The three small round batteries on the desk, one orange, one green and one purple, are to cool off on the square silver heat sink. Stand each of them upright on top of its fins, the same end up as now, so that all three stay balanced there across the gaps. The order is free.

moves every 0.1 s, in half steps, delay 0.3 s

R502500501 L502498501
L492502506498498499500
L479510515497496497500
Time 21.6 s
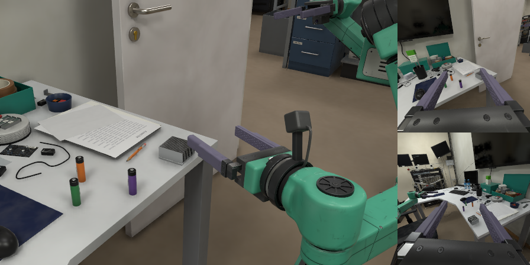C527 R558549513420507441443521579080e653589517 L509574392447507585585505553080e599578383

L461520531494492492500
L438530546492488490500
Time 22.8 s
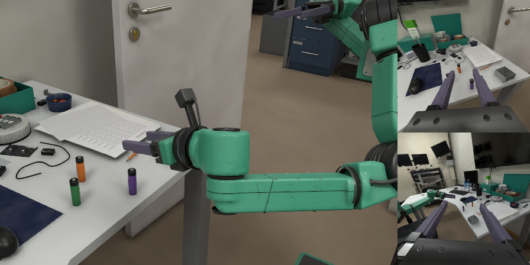C527 R558549513420507441443521580080e653589517 L469594421434536565570499571044e580581384

R502498501 L419540557487484486500e414486521
L422538554487484486500e415484532
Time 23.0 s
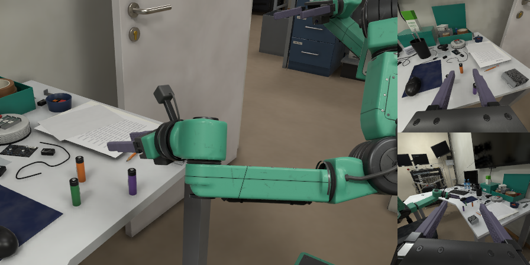C527 R558549513420507441443521580080e654589517 L460599428432542560566499576044e572581386

L437530544490486489500
L459520531494490492500
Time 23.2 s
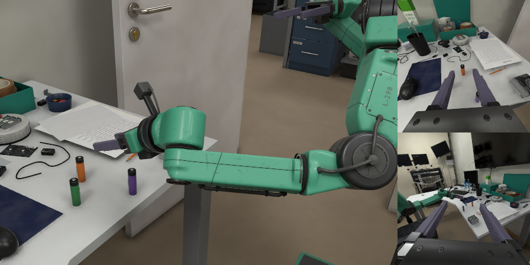C527 R558549513420507441443521580080e653589517 L451604435431548554561499579044e563579388

L479510515495494495500
L493502504
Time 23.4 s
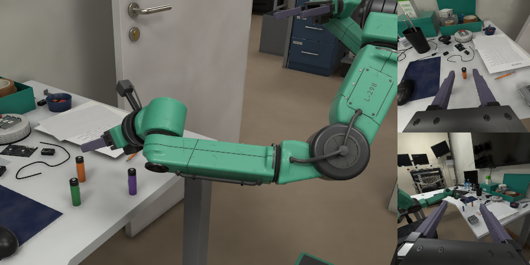C527 R558549513420507441443521580080e653589517 L444607440431553549557499582044e555578392

hold
L502498501
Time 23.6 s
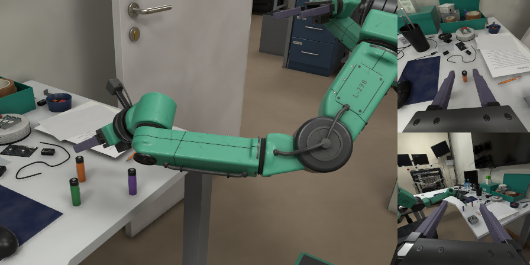C527 R558549513420507441443521580080e653589517 L441609442431555546556500583044e552577394

hold
hold
